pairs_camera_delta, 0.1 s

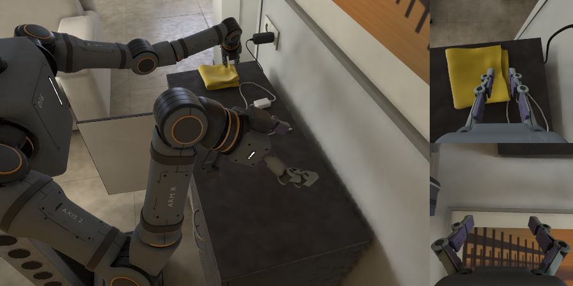R 144 17 540, 84 22 50, -22 -70 68, 106. L 67 -337 1313, 6 25 97, 98 -19 -1, 30. Camera 1671, -1 -69 -73

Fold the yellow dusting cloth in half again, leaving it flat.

R: position x=+0 y=+0 z=+0 | L: position x=-5 y=-34 z=-37 rotation rx=-0.4 ry=-1.6 rz=+0.2
